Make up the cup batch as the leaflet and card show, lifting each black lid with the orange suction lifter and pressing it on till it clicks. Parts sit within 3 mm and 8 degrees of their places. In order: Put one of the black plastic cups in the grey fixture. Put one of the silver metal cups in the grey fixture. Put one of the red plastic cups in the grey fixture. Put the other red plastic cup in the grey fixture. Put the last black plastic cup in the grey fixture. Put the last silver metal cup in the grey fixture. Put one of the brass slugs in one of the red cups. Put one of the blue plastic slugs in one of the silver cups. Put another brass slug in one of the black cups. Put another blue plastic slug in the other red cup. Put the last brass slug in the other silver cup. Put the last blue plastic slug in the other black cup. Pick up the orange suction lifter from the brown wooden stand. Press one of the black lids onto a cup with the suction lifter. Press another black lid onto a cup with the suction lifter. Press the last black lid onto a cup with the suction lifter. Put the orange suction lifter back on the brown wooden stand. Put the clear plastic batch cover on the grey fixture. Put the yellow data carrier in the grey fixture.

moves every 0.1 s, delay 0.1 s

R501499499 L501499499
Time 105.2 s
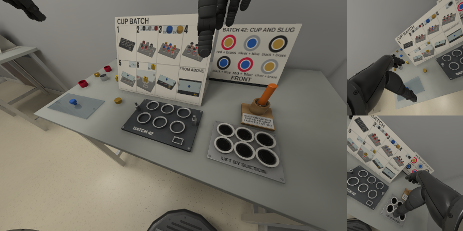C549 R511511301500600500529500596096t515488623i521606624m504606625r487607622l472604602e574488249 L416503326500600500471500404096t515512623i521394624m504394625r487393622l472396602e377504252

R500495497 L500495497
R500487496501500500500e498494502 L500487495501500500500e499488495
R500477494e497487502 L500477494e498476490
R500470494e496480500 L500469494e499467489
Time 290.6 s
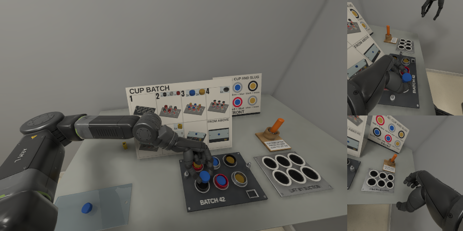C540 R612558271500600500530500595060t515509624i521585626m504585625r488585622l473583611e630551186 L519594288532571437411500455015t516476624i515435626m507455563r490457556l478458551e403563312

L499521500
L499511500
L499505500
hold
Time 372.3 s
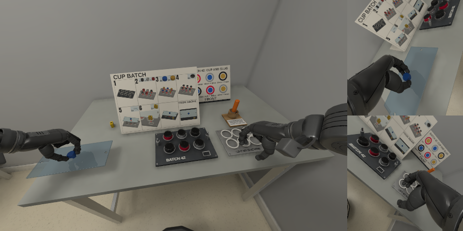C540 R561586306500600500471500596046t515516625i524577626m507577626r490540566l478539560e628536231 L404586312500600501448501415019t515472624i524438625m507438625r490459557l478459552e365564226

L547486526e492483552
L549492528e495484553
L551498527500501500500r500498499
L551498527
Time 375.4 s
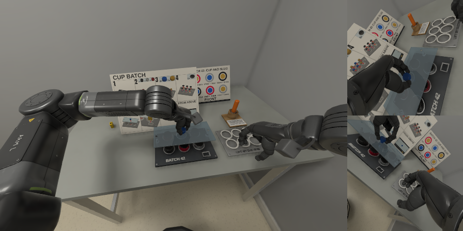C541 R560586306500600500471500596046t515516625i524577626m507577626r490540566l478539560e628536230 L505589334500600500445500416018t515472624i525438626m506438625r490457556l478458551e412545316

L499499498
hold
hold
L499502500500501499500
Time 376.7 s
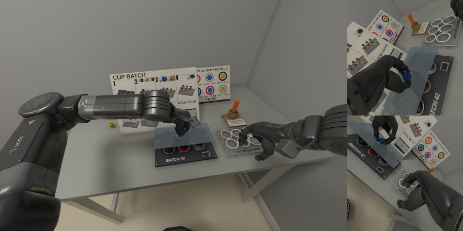C541 R560586306500600500471500596046t515516625i524577626m507577626r490540566l478539560e628536230 L505592334502600501444502417018t515472624i525438625m506438625r490457556l478458551e411547316

L498501499
L499502499499500499500
L501502500
hold
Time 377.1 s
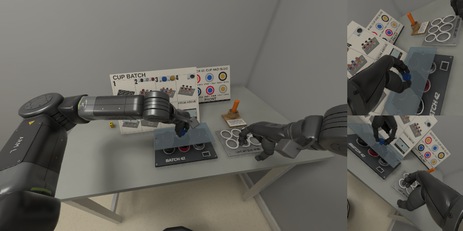C541 R560586306500600500471500596046t515516625i524577626m507577626r490540566l478539560e628536231 L505593334503600500444502417018t515472624i524438625m506438625r490457556l478458551e410548316

L500500500
L499499500
L498499500
L497499499
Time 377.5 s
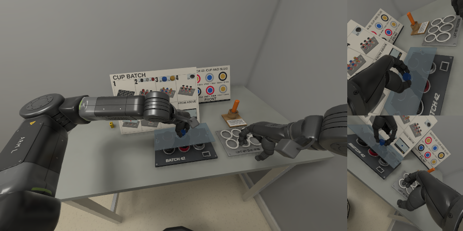C541 R560586306500600500471500596046t515516625i524577626m507577626r490540566l478539560e628536230 L505593334503600500444502417018t515472624i524438625m506438625r490457556l478458551e410548316

L497499498
L498499498
L498500497
L499500497
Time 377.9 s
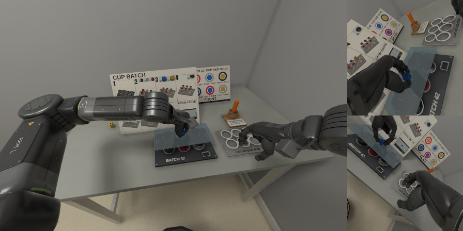C541 R560586306500600500471500596046t515516625i524577626m507577626r490540566l478539560e627536230 L505593334503600500444502417018t516471624i524438625m506438625r490457556l478458551e409548315

hold
L500499498
L501499499
L501499500
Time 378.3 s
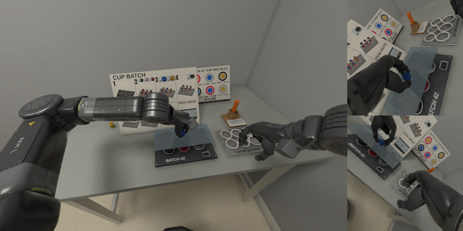C541 R560586306500600500471500596046t515516625i524577626m507577626r490540566l478539560e628536230 L505593333503600500444502417018t515471624i524438625m506438625r490457556l478458551e410548315

L501500501
Le501497500
L499500500
L498501499
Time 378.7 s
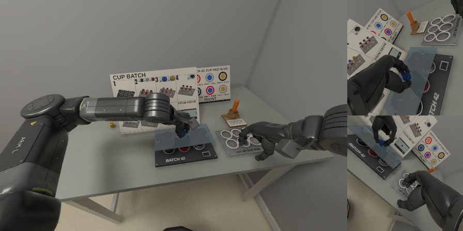C541 R560586306500600500471500596046t515516625i524577626m507577626r490540566l478539560e628536230 L505594334503600500444502417018t515471624i524438625m506438625r490457556l478458551e410548316

L498505499
L499506499
L499505499
L500502499
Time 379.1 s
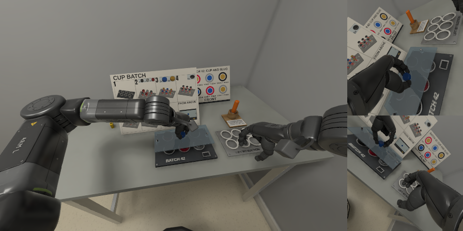C541 R560586306500600500471500596046t515516625i524577626m507577626r490540566l478539560e628536231 L505597334503600500444502417018t515471624i524438625m506438625r490457556l478458551e410550316

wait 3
Lt500493499i499504499m500503499
Lt500499500i500501500m500501500
L499498499t500501500i500499500m500499500
Lt500501500i500498500m500498500
Lt500502500i500498500m500498500
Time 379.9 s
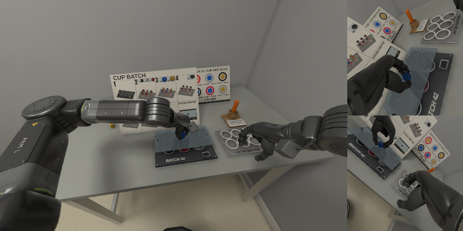C541 R560586306500600500471500596046t515516625i524577626m507577626r490540566l478539560e628536231 L505597334503600500444502417022t515474624i524436625m506436625r490457556l478458551e410550316

L499498500t500502500i500497500m500497500
L499493500t500508500i500491500m500490500r500502504l500501503
L500488499i500490500m500490500
L500486499r500502507l501502506
L500488499i499497500l500501503
